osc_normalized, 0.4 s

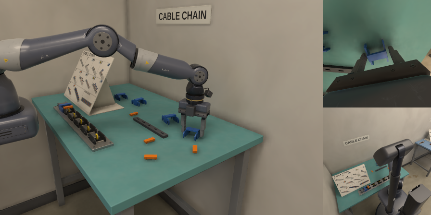R 662 -309 24, -1 0 -100, 40 -92 -1, 66. Base. Camera 64 -901 414, 57 75 -33, 80 -60 1

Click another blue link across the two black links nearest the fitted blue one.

[0.002, 0.002, 0.000, 0.001, -0.011, 0.000, 0.74, 0.000, 0.000, 0.000]
